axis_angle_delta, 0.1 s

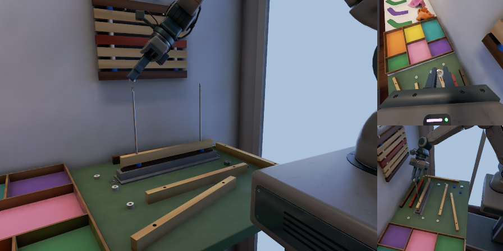R 616 271 305, 11 66 -75, 99 -16 0, 16. Base. Camera -103 461 315, 87 -45 -21, -46 -89 -1

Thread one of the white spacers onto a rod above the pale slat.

position: -0.3 0.0 -0.8; rotation: 0.60 -0.42 0.68 0.4; gripper: 1.1
base: 0.0 0.0 0.0
